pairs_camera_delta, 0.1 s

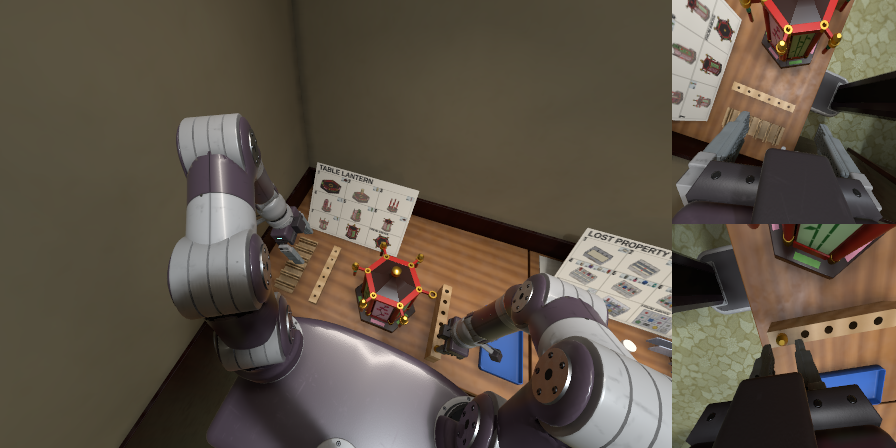R 326 364 816, -8 55 83, 39 -75 53, 32. L -97 63 791, 35 60 72, -19 80 -57, 94. Base. Camera 1812, 0 -58 -81

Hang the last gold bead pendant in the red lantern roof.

R: position x=+1 y=+12 z=+14 rotation rx=+0.0 ry=+0.0 rz=+0.1 | L: position x=+0 y=+0 z=+0 rotation rx=+0.0 ry=+0.0 rz=+0.0
